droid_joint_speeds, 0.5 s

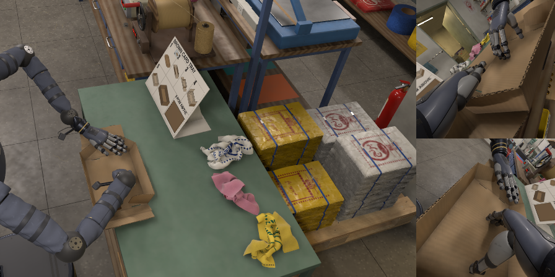R joints 48 33 -64 87 83 -60 -47, 504 -64 855, 1 3 -100, 7 100 3, 96, tips 15 -11 122, 21 106 124, 4 107 125, -12 107 122, -28 105 102. L joints 66 56 -111 108 153 18 -80, 493 145 845, 27 -25 -93, -70 61 -37, 29, tips 56 -103 74, 27 -141 101, 4 -154 102, -18 -145 97, -40 -122 85. Torso joints 750. Base. Camera 313 -1116 2270, 33 62 -72, 93 -36 11

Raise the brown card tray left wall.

[0.00, 0.00, 0.00, 0.00, 0.00, 0.00, 0.00, 0.00, 0.000, 0.000, 0.000, 0.000, 0.000, 0.000, 0.000, 0.000, 0.000, 0.000, 0.000, 0.000, 0.000, 0.000, 0.000, -0.09, 0.08, 0.15, 0.08, -0.16, 0.01, 0.09, 0.70, 0.002, -0.001, -0.002, 0.000, 0.000, 0.000, 0.000, 0.000, 0.000, 0.000, 0.000, 0.000, 0.000, -0.002, 0.000, 0.000, 0.000, 0.000, 0.000]
